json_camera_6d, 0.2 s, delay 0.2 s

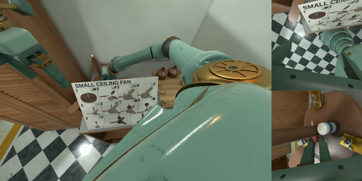R -237 -77 662, -68 38 63, 69 4 72, 11. L -247 -33 251, 0 58 81, 96 24 -17, 110. Base. Head -46 54. Camera 1393, 0 -58 -81
{"right": {"position": [-0.237, -0.077, 0.662], "rotation": [-0.248, -0.922, 0.296, 0.693, 0.044, 0.720], "gripper": 0.011}, "left": {"position": [-0.247, -0.033, 0.251], "rotation": [0.294, -0.778, 0.556, 0.956, 0.239, -0.170], "gripper": 0.110}, "base": [0.000, 0.000, 0.000], "head": [-0.800, 0.950]}

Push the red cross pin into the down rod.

{"right": {"position": [-0.236, -0.078, 0.663], "rotation": [-0.240, -0.924, 0.297, 0.697, 0.049, 0.716], "gripper": 0.025}, "left": {"position": [-0.247, -0.033, 0.251], "rotation": [0.294, -0.778, 0.556, 0.956, 0.240, -0.170], "gripper": 0.110}, "base": [0.000, 0.000, 0.000], "head": [-0.799, 0.950]}
